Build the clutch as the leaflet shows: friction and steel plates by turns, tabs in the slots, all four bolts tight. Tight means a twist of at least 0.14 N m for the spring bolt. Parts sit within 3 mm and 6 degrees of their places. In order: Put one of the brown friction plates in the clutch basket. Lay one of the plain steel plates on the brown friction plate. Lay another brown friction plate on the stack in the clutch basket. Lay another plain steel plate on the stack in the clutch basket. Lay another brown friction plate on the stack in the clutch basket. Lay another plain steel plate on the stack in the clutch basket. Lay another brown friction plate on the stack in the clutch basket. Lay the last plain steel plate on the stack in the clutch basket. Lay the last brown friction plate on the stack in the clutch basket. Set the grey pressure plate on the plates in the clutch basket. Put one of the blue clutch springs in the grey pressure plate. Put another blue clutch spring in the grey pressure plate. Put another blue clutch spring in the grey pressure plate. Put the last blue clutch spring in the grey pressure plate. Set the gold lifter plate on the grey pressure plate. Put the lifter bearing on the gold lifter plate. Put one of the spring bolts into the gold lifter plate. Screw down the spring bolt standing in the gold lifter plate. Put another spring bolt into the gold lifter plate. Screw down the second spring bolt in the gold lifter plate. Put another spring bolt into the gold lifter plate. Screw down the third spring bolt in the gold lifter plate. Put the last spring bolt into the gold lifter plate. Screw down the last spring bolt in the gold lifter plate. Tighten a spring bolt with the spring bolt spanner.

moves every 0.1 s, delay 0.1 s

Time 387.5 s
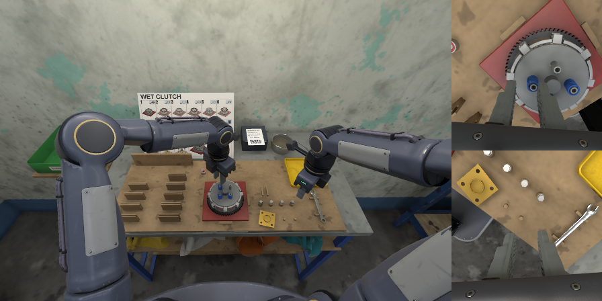C545 R558639344500600500570500571024e580539281 L490650366500600500571500430024e436560321

L498518555e517542527
L498519554
L497518550
L498517545
L499514531
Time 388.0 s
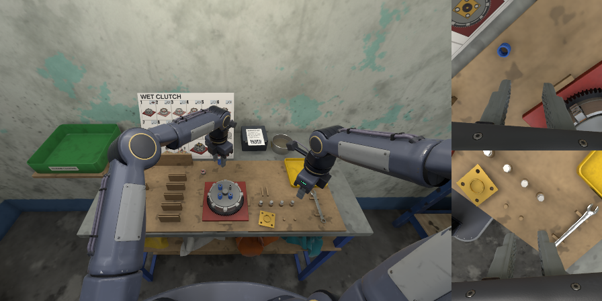C545 R558639344500600500570500571024e580539280 L489660396500600499571499430036e446582334

L499512518
L499506507
hold
hold
hold
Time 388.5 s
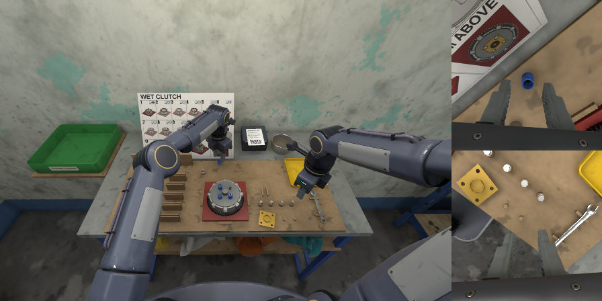C545 R558639344500600500570500571024e580539280 L489665406500600500571500430036e453593337

L500507498
L500513498
L499515498
L499510498
hold
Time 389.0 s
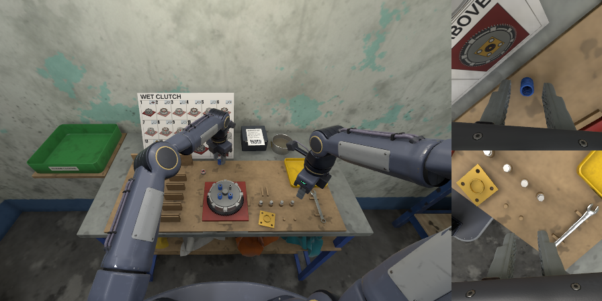C545 R558639344500600500570500571024e580539280 L489670405500600500571500430036e453594337

hold
L499499499
L499500499500500500473
hold
hold
hold
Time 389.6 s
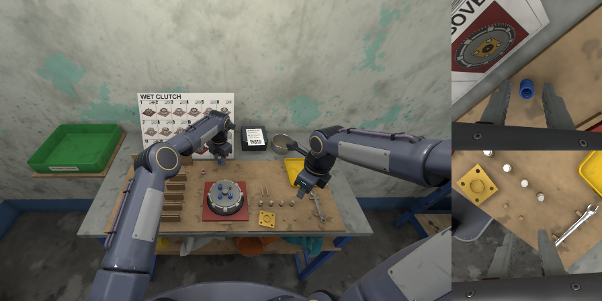C545 R558639344500600500570500571024e580539280 L489671405500600500571500430036e453595338

hold
hold
hold
L500499499500500500494
hold
hold
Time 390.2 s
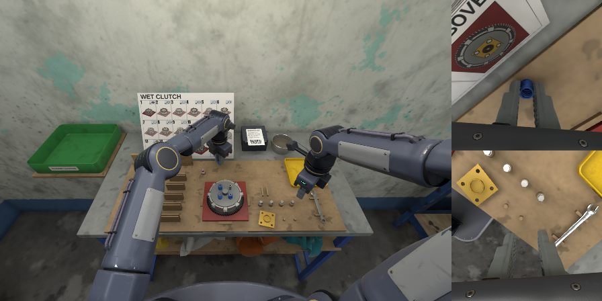C545 R558639344500600500570500571024e580539280 L489671405500600500571500430015e453595338

hold
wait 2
L501484490
L504470479
L509465463
L513469449e479454483
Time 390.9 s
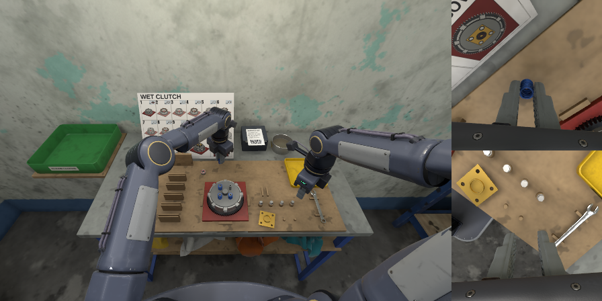C545 R558639344500600500570500571024e580539280 L490664400500600500571500430015e450588336

L515473440
L516476437
L515480441
L513484448
L510492462
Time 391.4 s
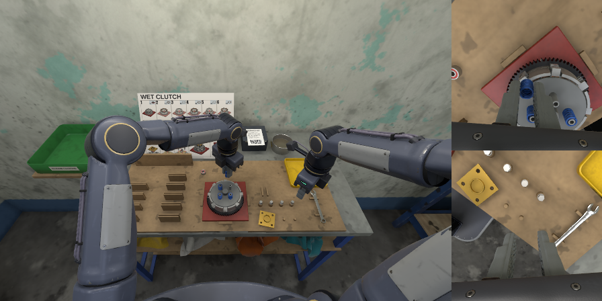C545 R558639344500600500570500571024e580539281 L498652371500600501571501430015e442565325

L507498475
L502501489
hold
L500499499
L500499499
hold
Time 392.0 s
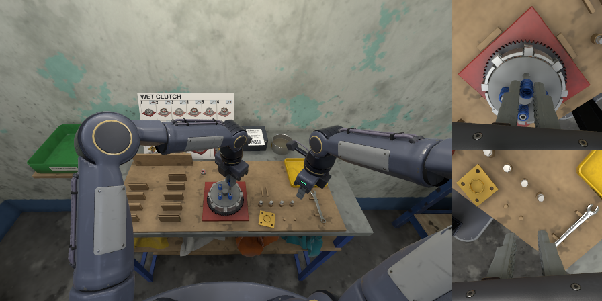C545 R558639344500600500570500571024e580539281 L501651363500600500571500430015e442560321

L499502499
L499506499
L499510499
L499513499
L499512499
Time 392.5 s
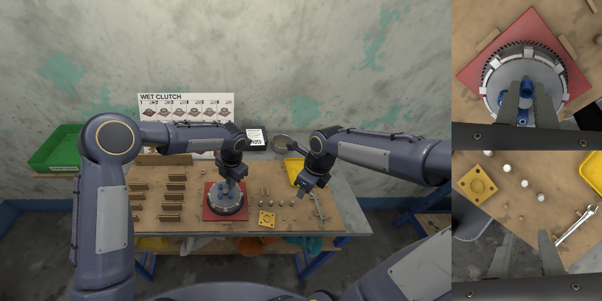C545 R558639344500600500570500571024e580539281 L500653363500600500571500430015e442561322

L499509499500500500514
L499505499500500500509
hold
hold
hold
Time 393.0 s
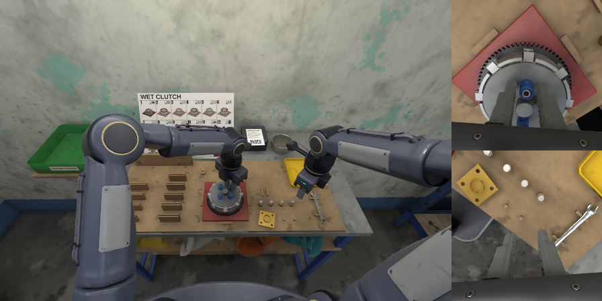C545 R558639344500600500570500571024e580539281 L500658362500600500571500430024e443562323

hold
R487509496500492500521 L500484499
R474521493500484500500e502508518 L497469498e492490491
R464535491500477499500 L487463495e483485486
R460544491500475500500 L474468492
R459548490500474500500 L460476489
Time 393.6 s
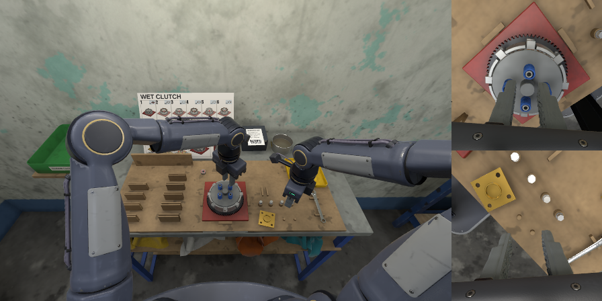C545 R547650342500600500551500586041e580541287 L497646361500600500571500430024e440558320

R463544491500477500500 L450484485
R473534493501484500500 L443489483500500500500
R484523495501491500500 L440492482
R494510497500496500500 L442495482
L442496482
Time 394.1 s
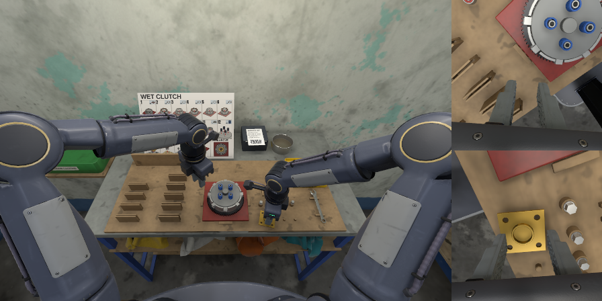C545 R534668339500600500524500597045e575550306 L473639355500600500571500430024e422548305

L441497482
L442497483
L447497484
L452498486
L465502489
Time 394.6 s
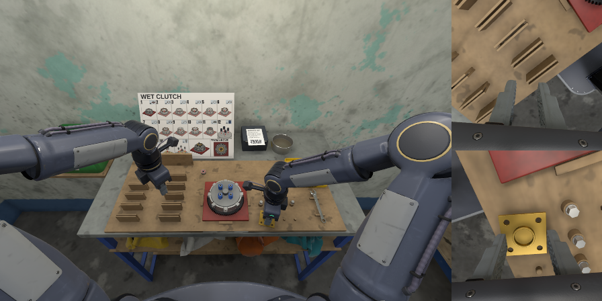C545 R534668339500600500522500597045e575551307 L441638346500600500571500430024e410542286

L480505493
L491504497
hold
hold
L500499499
hold
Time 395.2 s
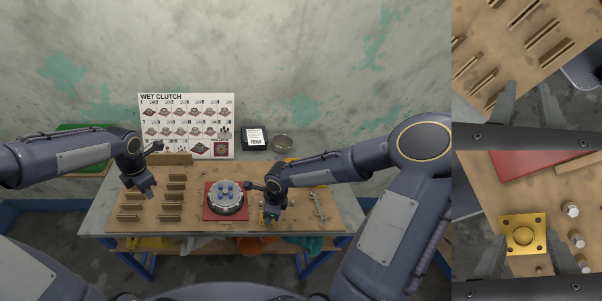C545 R534668339500600500522500597045e575551307 L433639344500600500571500430024e409541280

hold
R501500499
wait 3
R500503497
R500507495501500500471
R500506496
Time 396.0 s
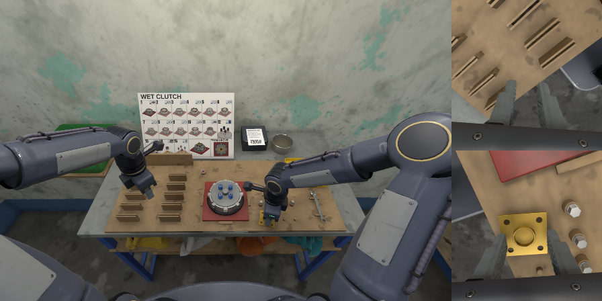C545 R534669338500600500523500597045e575551308 L433639344500600500571500430024e409541280

R500502498500501501500
hold
R500499499500500500500
hold
hold
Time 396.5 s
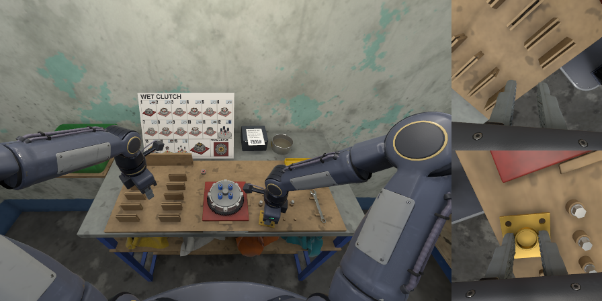C545 R534671338500600500523500597027e574551308 L433639344500600500571500430024e409541280

hold
R501483499
R499466500
R491455504500498500500
R480455509500496500500
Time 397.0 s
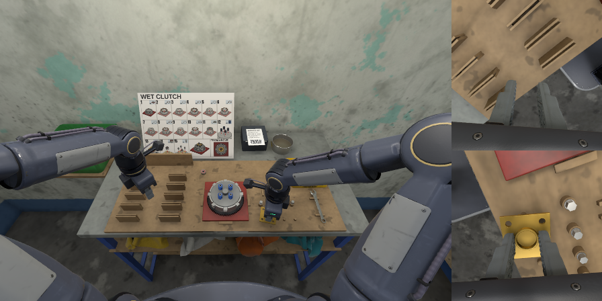C545 R533662338500600500523500597027e575548303 L433639344500600500571500430024e409541280

R464464518500494500500
R452479525500492500500
R445492528500490500500
R445499528500490500500
R452502524500491500500e471522534
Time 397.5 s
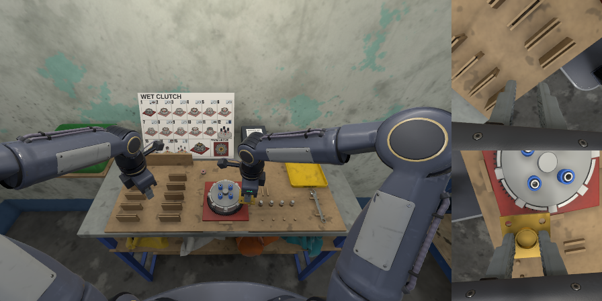C545 R515649348500600500511500599027e567548308 L433639344500600500571500430024e409541281

R462504519501493501500
R473505514501495501500
R484506508501497500500
R493504503
hold
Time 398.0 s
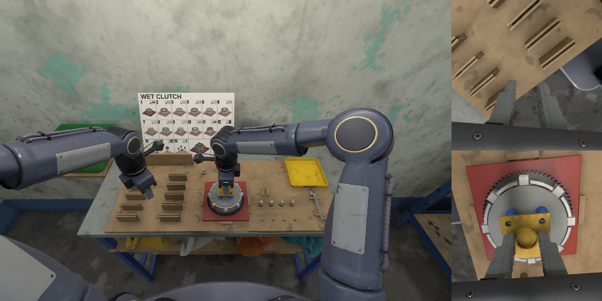C545 R496652357500600500499500600027e555557320 L433639343500600500571500430024e409541280

hold
hold
hold
R502501500500499501500
R502502500500499501514
R502501500500500500509
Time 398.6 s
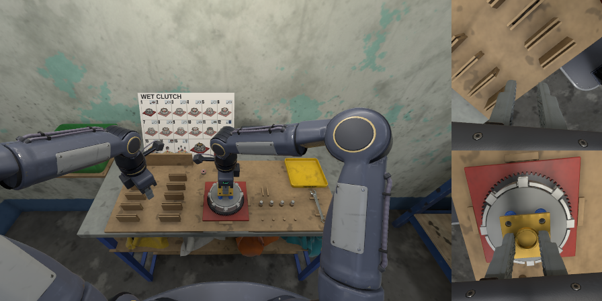C545 R496653358500600500499500600027e555557321 L433639343500600500571500430024e409541280

R501500499500500500500
hold
hold
hold
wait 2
R500484499
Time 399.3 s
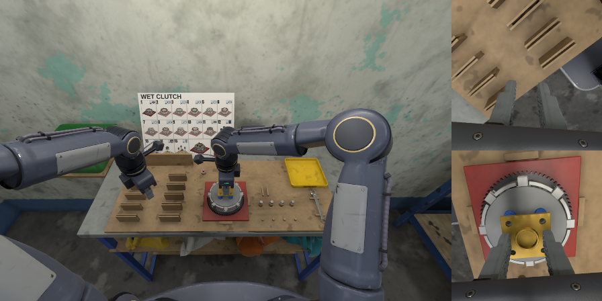C545 R496653358500600500498500600036e555558321 L433639343500600500571500430024e409541280

R499471501
R490474513
R480491527500500500506
R473511538
R470524542
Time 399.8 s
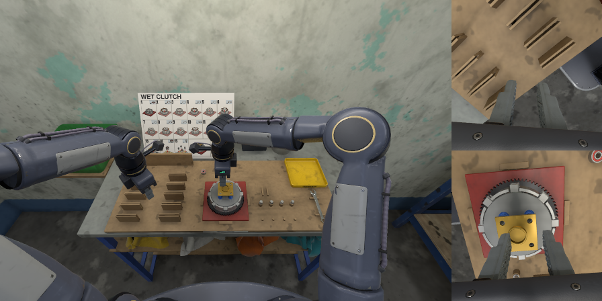C545 R492645364499600500498500600036e552558322 L433639344500600500571500430024e409541281

R471532542
R471533540501501500500
R473532537
R476529533
R484523523
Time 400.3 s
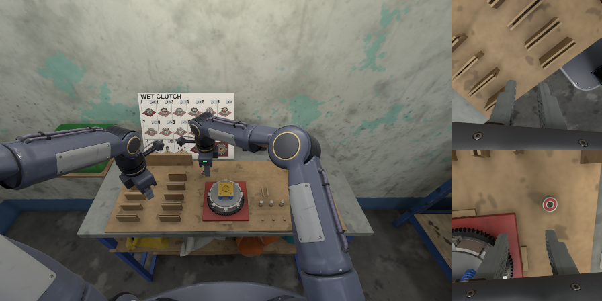C545 R477660384500600500499500600042e532579333 L433639343500600500571500430024e409541280

R491517513501500500500
R497508506
hold
hold
hold
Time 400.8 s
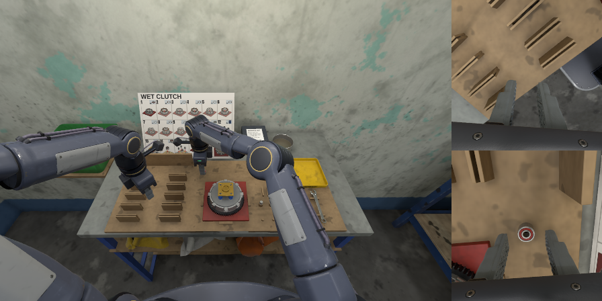C545 R472667392500600500499500600042e524590335 L433639343500600500571500430024e409541280

hold
R501506499
R502512498
R502512498
R502508499
R501504499
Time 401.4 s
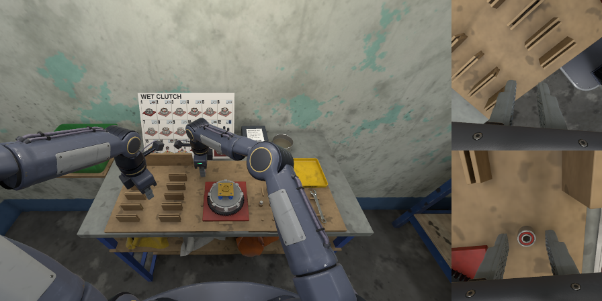C545 R472671391500600500499500600042e524592336 L433639343500600500571500430024e409541280

hold
hold
R501499498500500500470
hold
R501499499
hold
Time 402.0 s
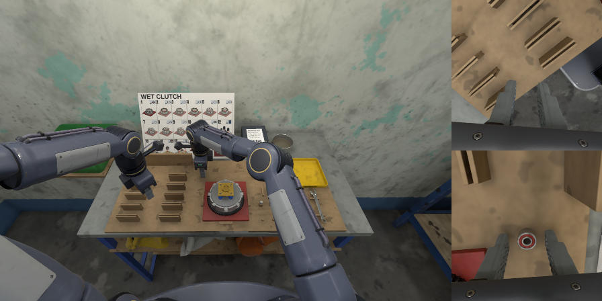C545 R472672391500600500499500600034e524592336 L433639343500600500571500430024e409541280

hold
hold
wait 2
R506488492
R511476484
R519466475e532461494
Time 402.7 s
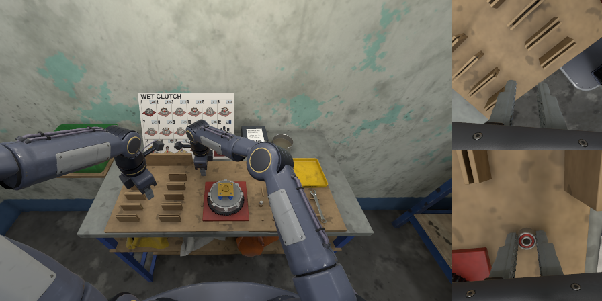C545 R473671390500600500499500600021e525591336 L433639343500600500571500430024e409541280

R524464467 Le496502502
R527463463
R528464461
R529465460
R529470460
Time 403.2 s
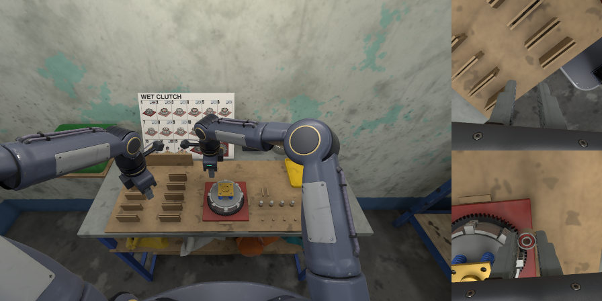C545 R484653374500600501499499600021e543568329 L433640343500600500571500430024e408541280

R527483463
R523497467
R514508480
R506512491
R502509498
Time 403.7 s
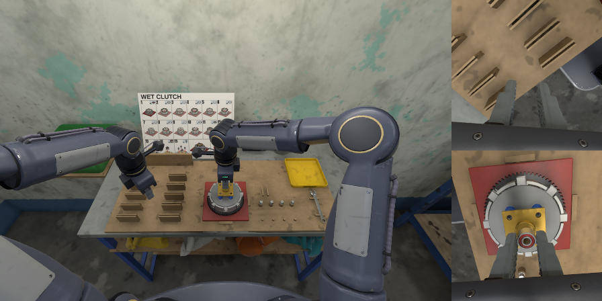C545 R496646358500600501499499600021e556555319 L433639344500600500571500430024e408541281

R501504499
hold
hold
R499501499
R499503499
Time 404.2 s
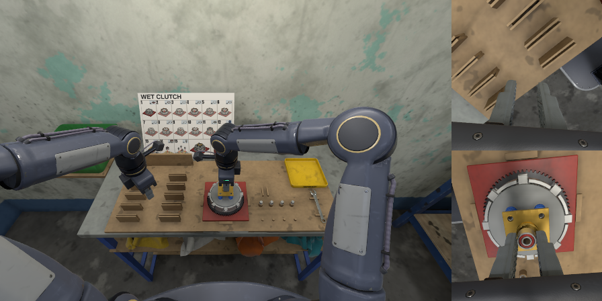C545 R497650358500600500499500600021e556556319 L433640343500600500571500430024e408541280

R499504500
R500504499500500500515
R500504499500500500509
R501504499
hold
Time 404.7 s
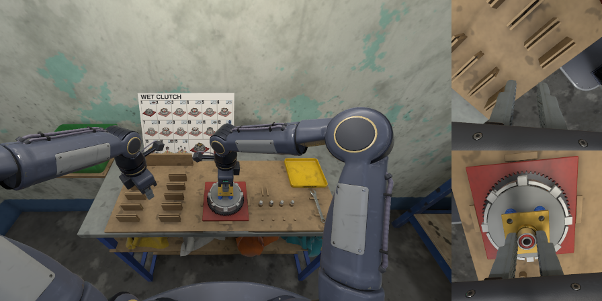C545 R496651358500600500499500600026e555557320 L433640344500600500571500430024e408541281

hold
hold
hold
R500499499
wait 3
R501485499
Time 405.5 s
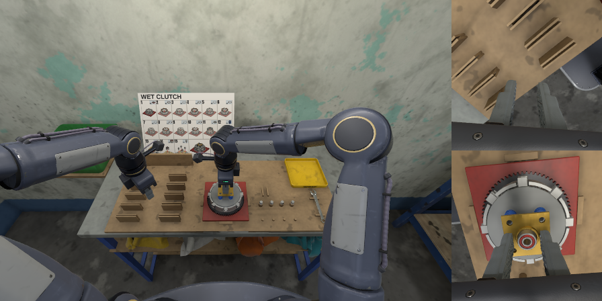C545 R496652358500600500499500600030e555557320 L433640343500600500571500430024e408541280

R503473499500499500500
R514473497501494501500
R528487495500488500490
R541507494500484500500e531500492
R546523494500481500500
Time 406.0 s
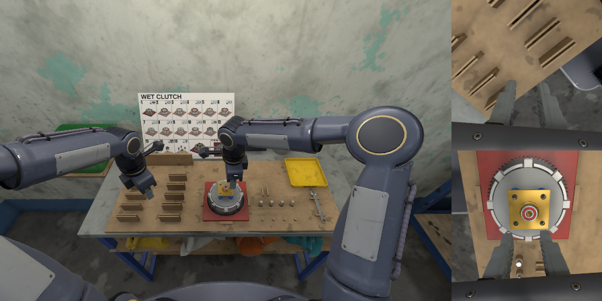C545 R504643357500600500488500599030e560553315 L433640343500600500571500430024e408541281

R547532494500480500500
R545534494500480500500
R540532494500483500500
R534527495500486500500
R524522496500490499500
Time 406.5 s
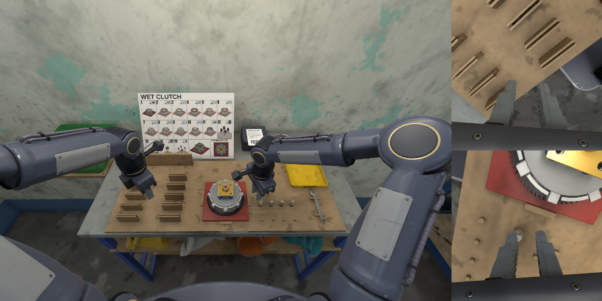C545 R526660354499600500456500590020e576556313 L433640344500600500571500430024e408541281

R513515498500495499500
R506508499500498500500
hold
hold
hold
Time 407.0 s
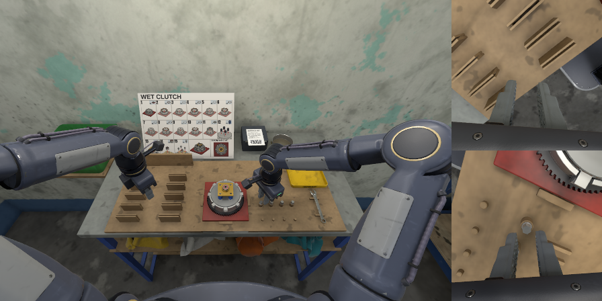C545 R531665354500600500450500586020e579559314 L433640343500600500571500430024e408541281

hold
R499507499
R499513499500500500480
R500511499
hold
R500500499501500500500
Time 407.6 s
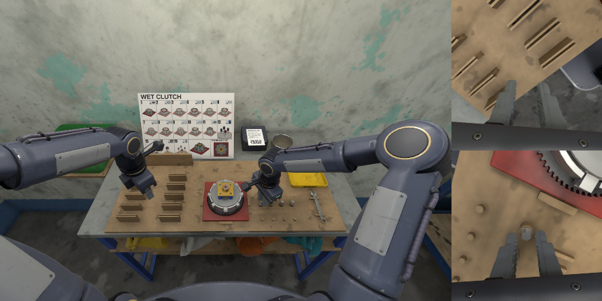C545 R531669354500600500450500586020e579561316 L433640343500600500571500430024e408541280

hold
R500499499
hold
hold
R500484499
R499468499
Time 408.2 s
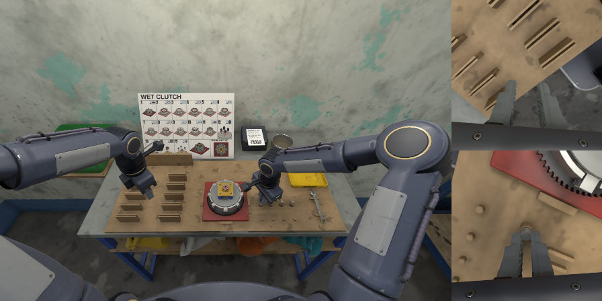C545 R531669354500600500450499586009e579561316 L433640343500600500571500430024e408541281

R491458499500502500500
R480460498500505500500
R463467498500509500500
R450478498499513500500e473499512
R447486498499513500500e470503517
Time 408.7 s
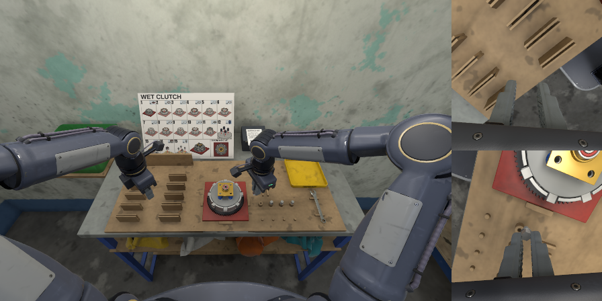C545 R520650354500600501458499591009e575553310 L433639344500600500571500430024e408541281

R455492498500511500500e472504515
R468498498500508500500
R481502498500505501500
R492502499500503501500
R498501499
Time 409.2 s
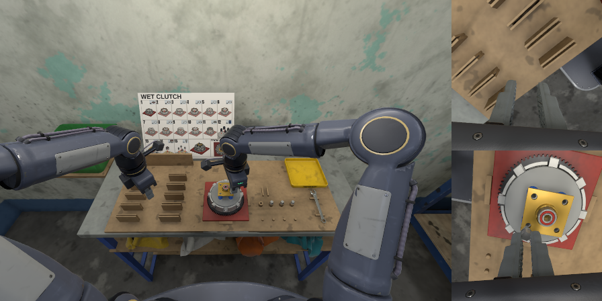C545 R503648353500600500472500596009e563554316 L433639343500600500571500430024e408541280

hold
hold
R501501500
R502502501
R502502501
R501502500
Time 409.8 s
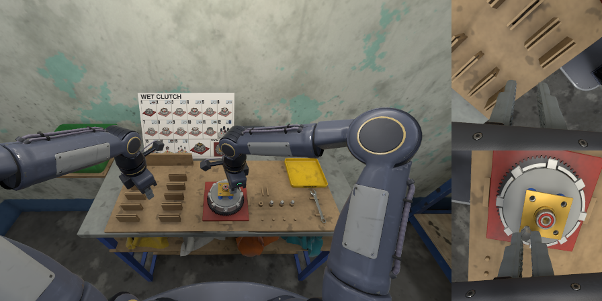C545 R502649353500600500473500596009e562555317 L433639343500600500571500430024e408541280

R501503499
R500504498
R500505499
R500505499
R501504499
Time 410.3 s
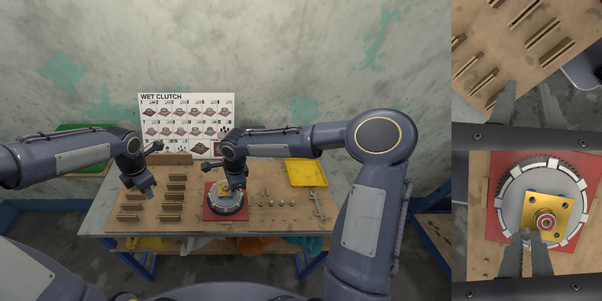C545 R502651354500600500473500596009e562556318 L433639343500600500571500430024e408541280

hold
hold
R501501498501525500500
R501501497500549500500
R500501496500561500500
R499501496500562500500
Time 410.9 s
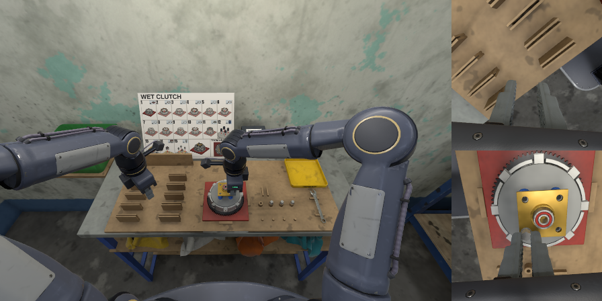C545 R502652353500600500495500600009e560554316 L433639344500600500571500430024e408541281

R499501496500562500500
R498501497500564500500
R498501497500563500500e485493493
R497501498500561500500
R497501499500555501500
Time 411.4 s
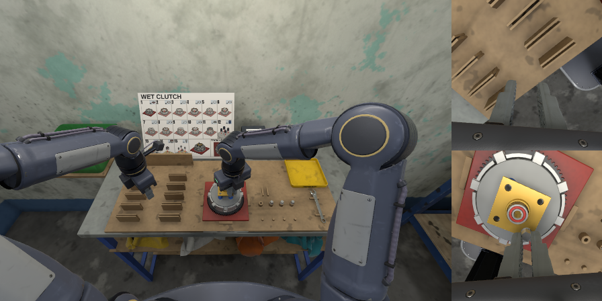C545 R501652352500600500592500539009e552548311 L433639344500600500571500430024e408541281

R498501499500546501515
R499501499500529501505
R500501499500507500500
R502501499500478500500
R503500499500454500500
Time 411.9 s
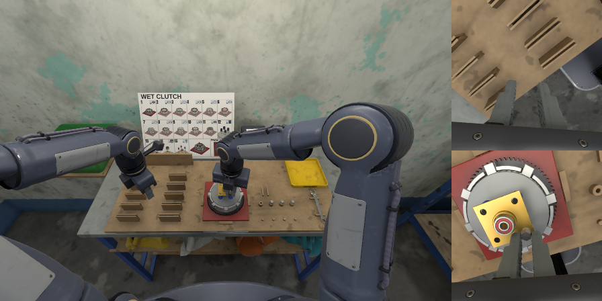C545 R500652352500600500597500476011e547546309 L433639344500600500571500430024e408541281

R504499500500441500500
R504499500500439500500
R504499501500437500500
R504499501500439500500
R503500502500438500500e517513512
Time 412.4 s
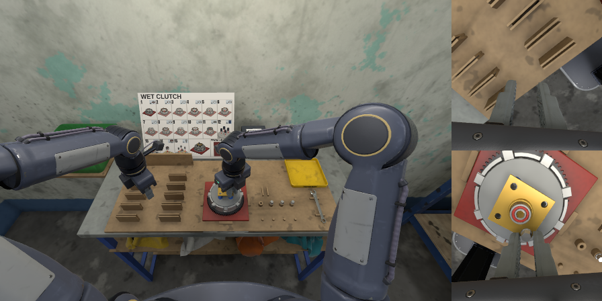C545 R502652352500600500581500559014e554549313 L433639344500600500571500430024e408541280

R502500503500439500500
R501499503501445500500
R500499502501454500486
R500499500500473500500
R500500499500494500500
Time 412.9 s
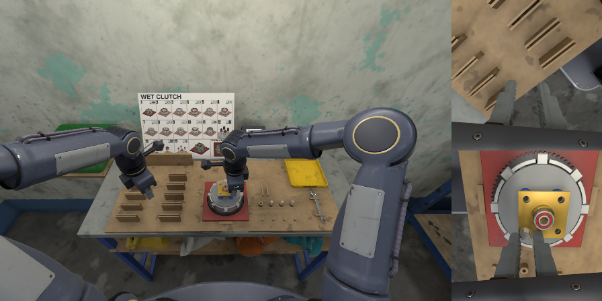C545 R502652353500600500482500598014e561555317 L433639343500600500571500430024e408541280

R501500497500523500500
R500500497500547500500
R500500496500559500500
R499500496501563500500e487490492
R498500496500563500500
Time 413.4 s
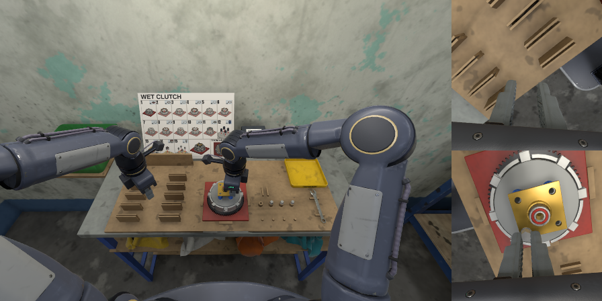C545 R502652353500600500527500596009e558552315 L433639344500600500571500430024e408541281

R498500497500562500500
R497500497500562501500
R497500498500560501500
R497500499500556500500
R498499500500545500515
